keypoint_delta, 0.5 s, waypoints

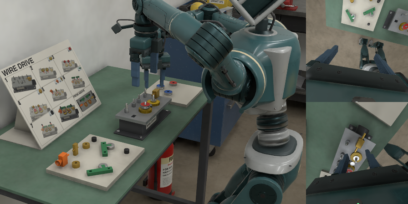R 21 669 1651, 0 100 0, 96 0 27, 50. L -11 471 1228, 0 100 0, 42 0 91, 110. Base. Camera 791, 1 41 91, 100 -3 0

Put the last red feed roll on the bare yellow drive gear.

R558499684502501500502500502 L500500500500500500500500500 B500500500
